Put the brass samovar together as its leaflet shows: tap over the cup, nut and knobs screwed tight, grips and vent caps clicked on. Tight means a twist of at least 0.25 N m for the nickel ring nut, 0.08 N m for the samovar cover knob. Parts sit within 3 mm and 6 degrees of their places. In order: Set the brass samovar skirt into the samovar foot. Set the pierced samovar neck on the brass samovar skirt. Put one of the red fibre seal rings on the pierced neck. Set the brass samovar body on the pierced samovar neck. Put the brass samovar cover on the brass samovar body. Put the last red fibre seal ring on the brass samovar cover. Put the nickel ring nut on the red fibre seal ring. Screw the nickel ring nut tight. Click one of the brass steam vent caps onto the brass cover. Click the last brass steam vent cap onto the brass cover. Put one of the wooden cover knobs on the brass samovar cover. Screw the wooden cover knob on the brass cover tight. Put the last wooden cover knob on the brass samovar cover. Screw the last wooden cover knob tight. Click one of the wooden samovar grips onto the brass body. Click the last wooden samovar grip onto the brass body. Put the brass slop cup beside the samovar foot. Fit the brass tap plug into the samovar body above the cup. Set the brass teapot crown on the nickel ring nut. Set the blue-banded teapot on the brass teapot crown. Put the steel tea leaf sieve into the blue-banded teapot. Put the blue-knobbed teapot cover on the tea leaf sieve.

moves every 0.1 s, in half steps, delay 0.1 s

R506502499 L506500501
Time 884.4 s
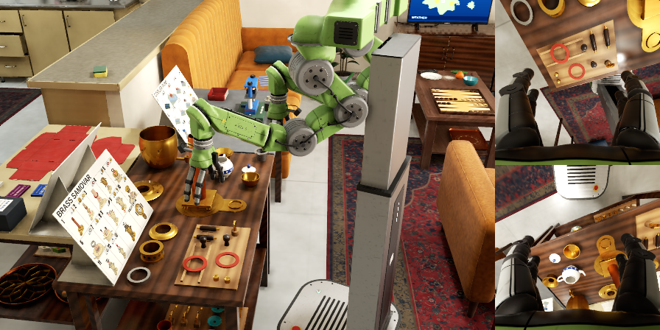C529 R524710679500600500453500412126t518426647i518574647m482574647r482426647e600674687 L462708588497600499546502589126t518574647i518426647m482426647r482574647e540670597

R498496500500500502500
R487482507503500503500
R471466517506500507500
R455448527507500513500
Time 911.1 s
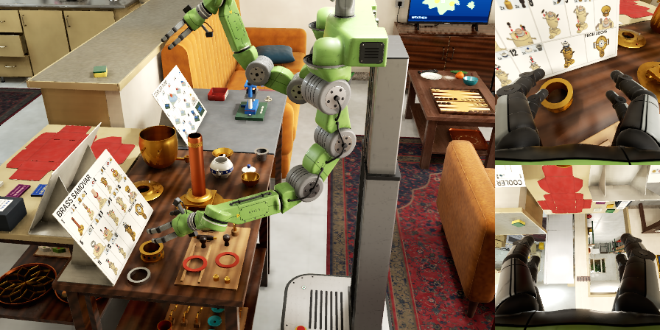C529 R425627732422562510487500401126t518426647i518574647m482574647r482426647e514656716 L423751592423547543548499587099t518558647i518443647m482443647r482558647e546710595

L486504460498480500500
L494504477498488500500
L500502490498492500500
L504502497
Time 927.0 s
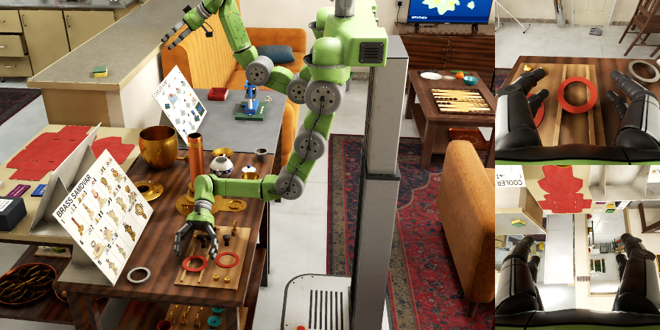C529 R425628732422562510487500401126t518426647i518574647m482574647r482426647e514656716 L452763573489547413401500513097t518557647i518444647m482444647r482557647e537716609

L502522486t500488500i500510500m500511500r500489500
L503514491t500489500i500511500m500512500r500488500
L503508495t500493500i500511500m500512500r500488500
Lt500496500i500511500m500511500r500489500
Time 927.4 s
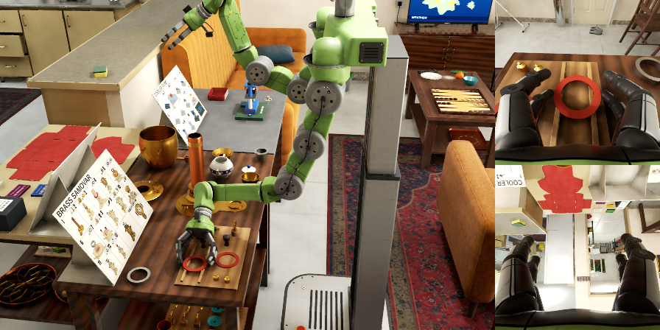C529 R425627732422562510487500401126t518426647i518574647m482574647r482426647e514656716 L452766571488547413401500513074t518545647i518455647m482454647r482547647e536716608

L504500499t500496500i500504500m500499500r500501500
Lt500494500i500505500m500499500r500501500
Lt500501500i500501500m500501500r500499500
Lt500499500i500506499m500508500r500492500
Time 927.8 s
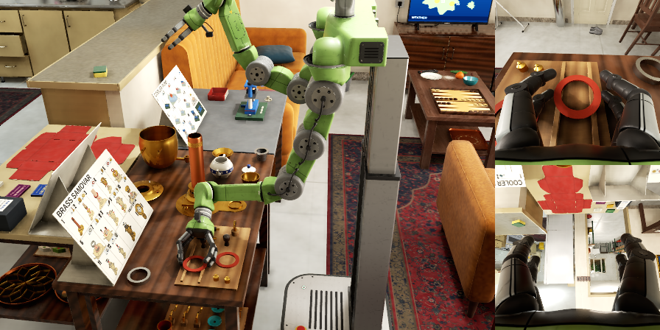C529 R425628732422562510487500401126t518426647i518574647m482574647r482426647e514656716 L452766571488547413401500513063t518540647i518461647m482453647r482548647e536716608

Lt500496499i500511498m500514499r500486499
Lt500492499i500513498m500516499r500484499
hold
hold
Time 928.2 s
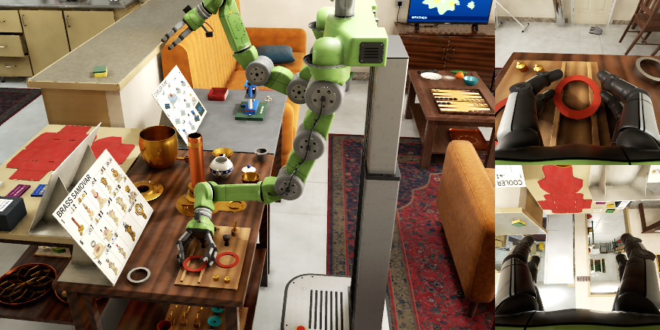C529 R425627732422562510487500401126t518426647i518574647m482574647r482426647e514656716 L452766571488547413401500514046t518535646i518473645m482456647r482546647e536716608

R511516506500500498500 L504484499
R516532514499500496500 L504466499t500502501i500489502m500509500r500490500
R524556527499502494500 L505456505t500503501m500510500r500488500
R530576536499502492500 L505450517500504500500i500491501m500512500r500486500
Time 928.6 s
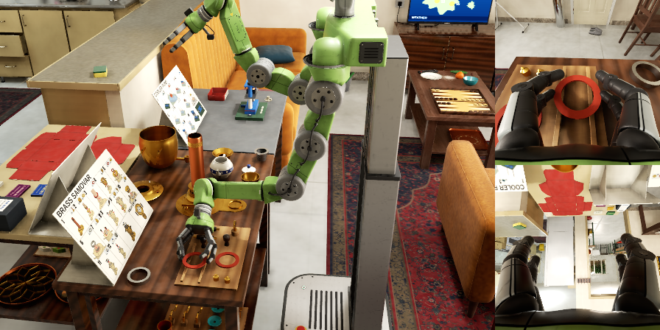C529 R427634735424564510486500401126t518426647i518574647m482574647r482426647e516660717 L452760571488547413401500514053t518536647i518467647m482455647r482546647e538716608

R535590545498502490500 L502440538500510500500m500514499r500484499
R536596547498502488500 L501432559500514500500m500516499r500483499
R536600547498502486500 L501426573498518500500m500517499r500482499
R536600547498502486500 L502424581500520500500m500519499r500480498
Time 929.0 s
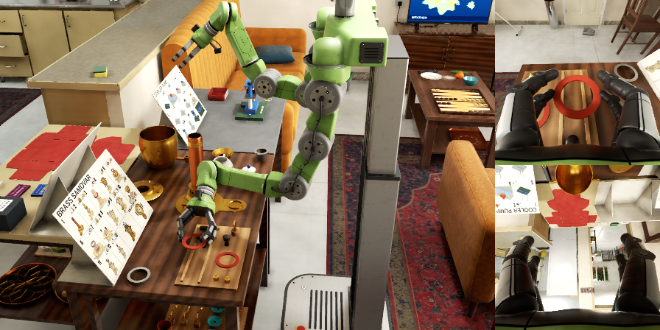C529 R433655745430570510485499401126t518426647i518574647m482574647r482426647e524673721 L451745583478548415403500524057t518537647i518464647m482455647r482545647e542716610

R536600547498502488500 L503422583500520500500m500521498r500479498
R536600547498502488500 L501422583500520500500m500522498r500478497
R536600547498502488500 L500420581500520500500m500524497r500476497
R536600547498502488500 L500420581500520500500m500525497r500475496
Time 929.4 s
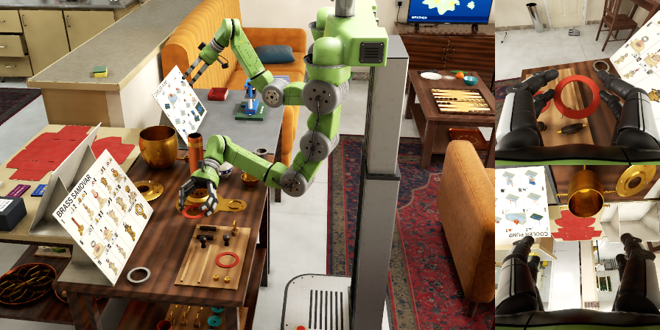C529 R440677756436576510484499401126t518426647i518574647m482574647r482426647e532684724 L450728601465548419408499539057t518537647i518464647m482455647r482545647e542715614

R535600545498502488500 L501422583500520500500m500527496r500473496
R535598545498502488500 L501422583500520500500m500528496r500472495
R535596543498502488500 L500420581500520500500m500529495r500470495
R533590541498502488500 L500420581500520500500m500531494r500469494
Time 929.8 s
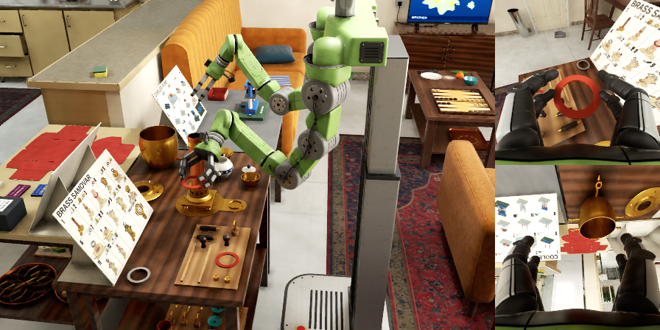C529 R447698766443582509483499402126t518426647i518574647m482574647r482426647e539693725 L449710620453548426415500553057t518537647i518464647m482455647r482544647e538712622

R530576534498502490500 L502422581500520500500m500532494r500468494
R524558525501502494500 L503422583500520500500m500533493r500466493
R517540518501500496500 L501430587500520500500m500535493r500465492
R511524508 L500442591500522500500m500536492r500464492
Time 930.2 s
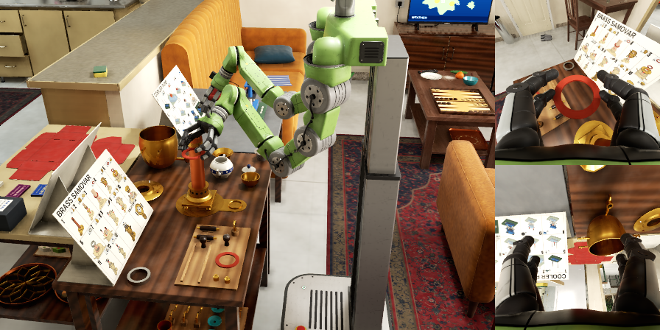C529 R451712773448585509482500402126t518426647i518574647m482574647r482426647e542696725 L448694639443548434424500565057t518537647i518464647m482456647r482544647e533705633

R509510503500500498500 L501464595500522500500m500537492r500462491
L501484597500522502500m500538491r500461490
L501500583500518502500m500539490r500460490
L502510564500514502500m500541490r500459489
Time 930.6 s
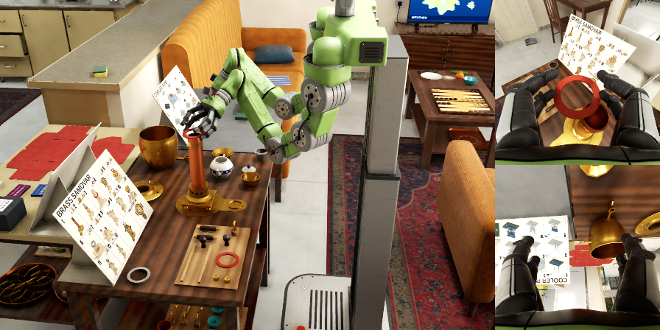C529 R452713774449585509482500402126t518426647i518574647m482574647r482426647e542697726 L447688659433547443435500576057t518537647i518464647m482456647r482544647e532700642

L503514542500510500500m500542489r500458489
L503510522500506500500m500543488r500457488
L503506508m500544488r500456488
R504500497 Lm500545488r500455488
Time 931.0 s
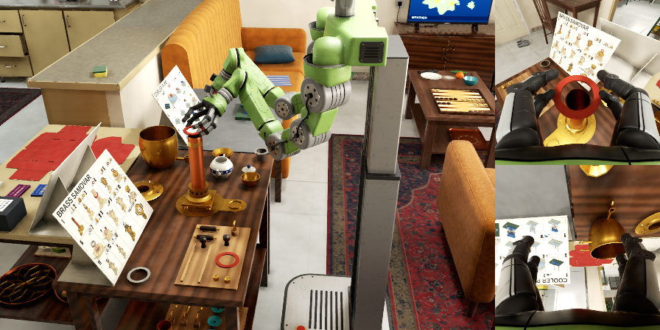C529 R452713773449585509482500402126t518426647i518574647m482574647r482426647e542697726 L446690666430547446439500579057t518537647i518464647m482456647r482544647e533699644

Lr500455487
hold
L504500499
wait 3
L504512497500502502500
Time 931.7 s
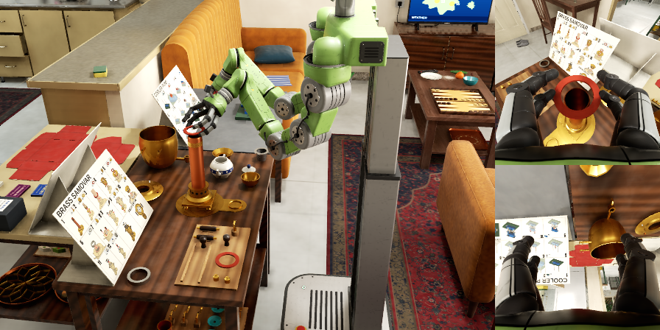C529 R452713773449585509482500402126t518426647i518574647m482574647r482426647e542697726 L446690666430547446439500579057t518537647i518464647m482456647r482544647e533699645

L504524499
L504528499500500502500
L504526499
L504524499
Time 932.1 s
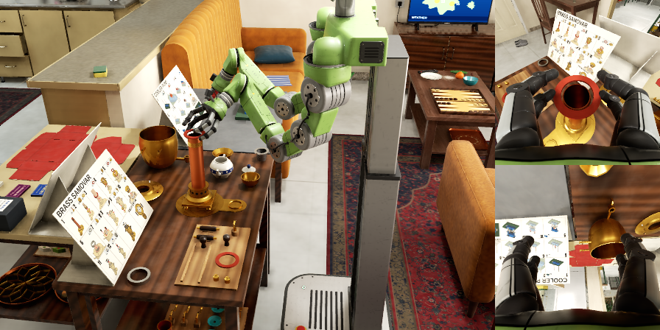C529 R452713773449585509482500402126t518426647i518574647m482574647r482426647e542697726 L446696667429546446439499579057t518537647i518464647m482456647r482544647e534701643

L506522497
L504528497
L504538497
L504554497
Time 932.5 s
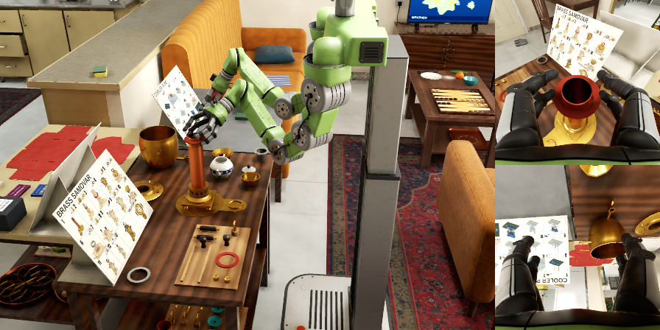C529 R452713773449585509482500402126t518426647i518574647m482574647r482426647e542697726 L446702667429546446439499579057t518537647i518464647m482456647r482544647e535703641

L504570497
L504576497
L504576499
L504576499
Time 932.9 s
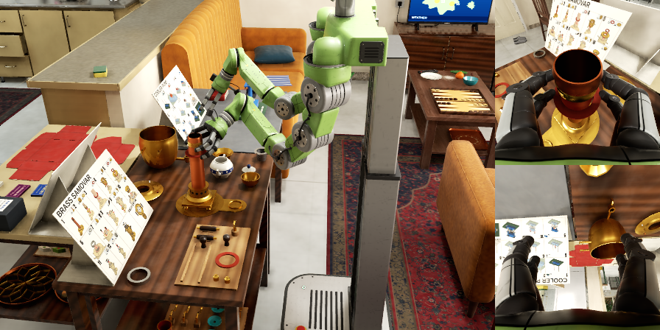C529 R452713773449585509482500402126t518426647i518574647m482574647r482426647e542697726 L446718667430546446439500579057t518537647i518464647m482456647r482544647e538706638

L504576497
L504576497
L504576497
L504570497
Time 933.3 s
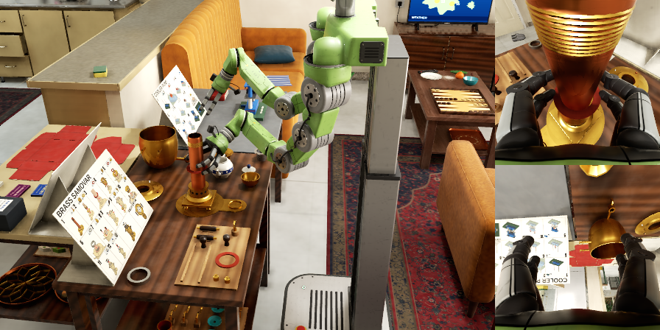C529 R452713773449585509482500402126t518426647i518574647m482574647r482426647e542697726 L446734667430546446439500579057t518537647i518464647m482456647r482544647e539708636

L504564497
L506552497
L506538497
L504528497
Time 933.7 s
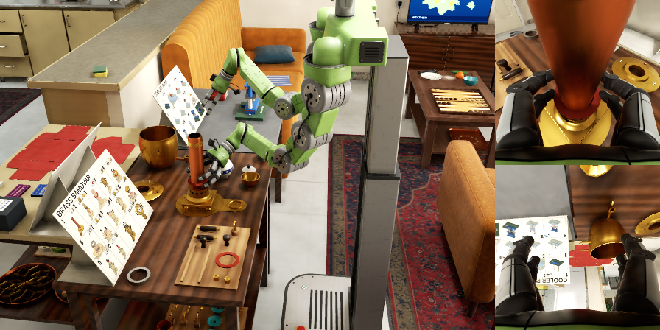C529 R452713773449585509482500402126t518426647i518574647m482574647r482426647e542697726 L446746667430546446439500579057t518537647i518464647m482456647r482544647e539708636

L504518499
L504508497500500500500
L504504497
hold
